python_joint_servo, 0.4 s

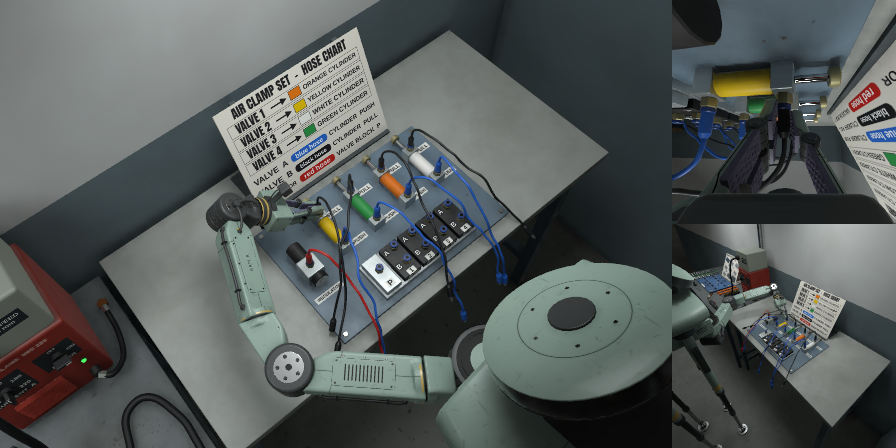R joints -49 89 81 75 -138 -86 -103, 776 -62 936, -20 -76 -62, 97 -25 0, 13. Torso joints 618. Base. Camera 134 390 2236, 38 -31 -87, -69 -72 -5
arm.servo_j([-0.855, 1.559, 1.419, 1.312, -2.404, -1.508, -1.804])
arm.gripper.move(0.013)
torso.move(0.618)
base.move(0.000, 0.000, 0.000)

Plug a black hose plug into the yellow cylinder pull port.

arm.servo_j([-0.855, 1.560, 1.418, 1.311, -2.405, -1.508, -1.805])
arm.gripper.move(0.026)
